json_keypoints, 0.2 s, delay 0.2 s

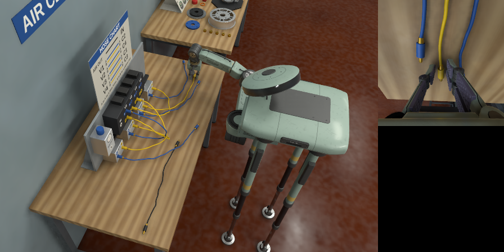R 590 -493 22, 2 -21 -98, 100 9 1, 25. Base. Camera 216 1169 1528, 15 -63 -76, -96 -28 4
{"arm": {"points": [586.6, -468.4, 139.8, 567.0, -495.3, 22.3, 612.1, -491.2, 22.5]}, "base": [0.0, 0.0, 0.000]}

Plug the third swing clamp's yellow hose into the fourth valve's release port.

{"arm": {"points": [587.0, -468.4, 138.5, 579.5, -494.1, 21.1, 599.4, -492.3, 21.2]}}
